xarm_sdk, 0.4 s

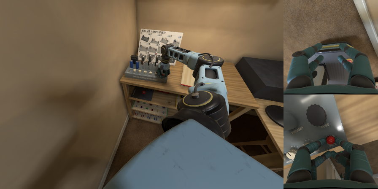R 405 -632 888, -1 0 -100, -99 -11 1, 19, tips 18 -18 130, 19 17 131, -19 5 126, -19 -5 126. L 51 316 418, -10 0 -99, 98 -17 -10, 40, tips 19 28 131, 19 -28 131, -19 -28 131, -19 27 131. Base. Head -47 50. Camera 105 -58 1399, 44 -47 -77, -73 -68 0
right.set_servo_cartesian([404.9, -632.4, 887.8, 179.3, 0.2, -83.7])
right.set_gripper_position(145)
right.move_thumb(18.2, -17.9, 130.2)
right.move_index(18.6, 17.4, 130.7)
right.move_middle(-18.6, 5.2, 126.1)
right.move_ring(-18.6, -5.5, 126.0)
left.set_servo_cartesian([51.1, 315.7, 418.0, -174.2, 0.9, 80.1])
left.set_gripper_position(306)
left.move_thumb(18.6, 28.1, 131.3)
left.move_index(18.6, -28.3, 131.3)
left.move_middle(-18.6, -27.6, 131.4)
left.move_ring(-18.6, 27.5, 131.4)
base.move(0.0, 0.0, 0.0)
head.move(-47.1, 50.1)

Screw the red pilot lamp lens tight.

right.set_servo_cartesian([407.5, -631.6, 887.7, 179.6, -0.2, -92.0])
right.set_gripper_position(32)
right.move_thumb(18.5, 2.9, 121.4)
right.move_index(18.6, -12.4, 115.7)
right.move_middle(-18.6, -10.5, 116.4)
right.move_ring(-18.6, 10.4, 116.4)
left.set_servo_cartesian([50.9, 315.7, 418.1, -174.3, 0.9, 80.1])
left.set_gripper_position(305)
left.move_thumb(18.6, 28.2, 131.3)
left.move_index(18.6, -27.9, 131.6)
left.move_middle(-18.6, -28.1, 131.6)
left.move_ring(-18.6, 28.0, 131.7)
base.move(-0.1, -0.1, 0.0)
